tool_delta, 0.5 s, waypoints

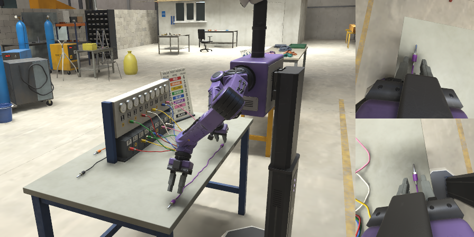R 234 675 1706, 23 83 51, 91 0 -41, 34. L -26 674 1157, -25 82 -51, -90 0 44, 34. Base. Camera 729, -1 30 95, 100 2 0

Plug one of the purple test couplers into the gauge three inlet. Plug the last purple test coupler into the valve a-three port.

R490501536498511502500 L492501538500510499500 B500500500
